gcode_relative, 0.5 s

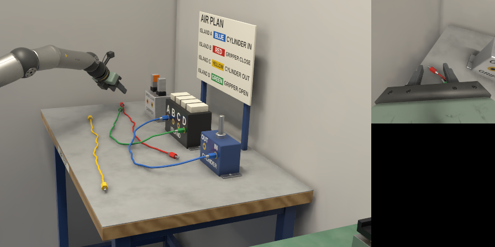R 794 462 82, 64 41 -64, 54 -84 0, 50. Camera 215 -1572 626, 38 87 -31, 92 -39 3

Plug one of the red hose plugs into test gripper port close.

G91 G1 X10.1 Y6.6 Z-39.3 A0.0 B0.1 C1.0 S50.4
